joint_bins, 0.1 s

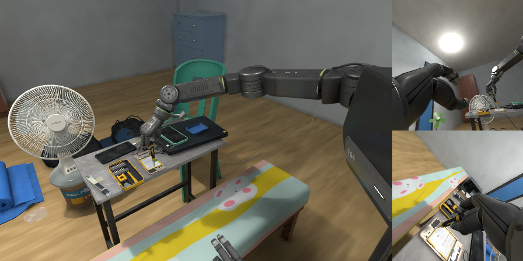R joints 78 40 -91 47 122 -51 -61, 670 -295 106, 7 0 -100, 62 79 4, 6, tips 12 30 104, 20 48 104, 6 50 104, -9 36 47, -18 35 42. L joints -7 43 -40 109 31 38 21, 399 81 110, 54 -82 -19, -42 -7 -90, 40, tips 13 -13 104, 20 -66 105, 5 -66 105, -9 -34 56, -18 -33 50. Torso joints 552. Camera 416 414 602, 11 -86 -50, -99 -12 0

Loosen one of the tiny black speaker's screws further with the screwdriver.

144 129 100 144 102 147 190 0 128 128 128 128 128 128 128 128 128 128 128 128 128 128 128 128 128 128 128 128 128 128 127 128 128 128 128 128 128 128 128 128 128 128 128 128 128 128 128
